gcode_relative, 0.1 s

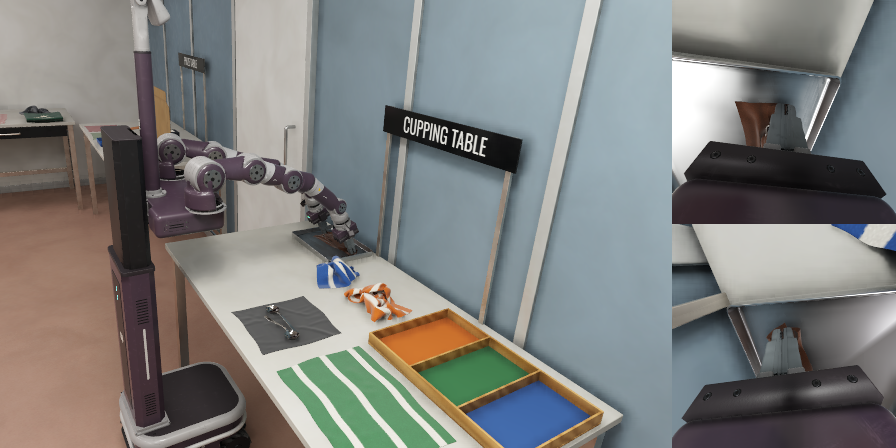R 693 -137 24, 39 -1 -92, -92 1 -39, 3. L 698 83 26, 39 -1 -92, 92 -2 39, 3. Base. Camera -451 -1715 885, 52 77 -36, 84 -54 6

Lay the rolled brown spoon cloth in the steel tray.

T1 G91 G1 X0.3 Y-0.2 Z-0.1 A0.0 B0.0 C0.0 S0.3
T2 G91 G1 X0.0 Y0.0 Z0.0 A0.0 B0.0 C0.0 S17.7
